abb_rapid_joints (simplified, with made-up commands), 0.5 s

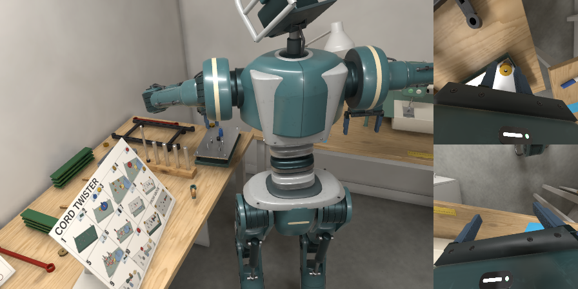R joints 65 88 -92 135 -110 72 -130, 274 -332 111, 0 0 -100, 0 100 0, 110. L joints 60 45 -75 88 69 -82 -112, 490 249 63, 0 -1 -100, 45 -89 1, 36. Torso joints 446. Base. Camera -903 210 869, 84 2 -55, -3 -100 -7
T_ROB_R: MoveAbsJ [65.1,88.0,-91.7,135.1,-110.2,72.1,-129.7], v10, fine, tool0;
T_ROB_R: g_MoveTo 110.0;
T_ROB_L: MoveAbsJ [59.8,44.6,-75.1,87.6,69.4,-82.0,-111.6], v10, fine, tool0;
T_ROB_L: g_MoveTo 36.3;
Set_torso [445.9];
Set_base [0.0,0.0,0.0];

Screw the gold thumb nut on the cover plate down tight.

T_ROB_L: MoveAbsJ [57.2,43.9,-70.9,87.1,67.7,-84.2,-77.5], v40, fine, tool0;
Set_base [0.1,0.0,0.0];
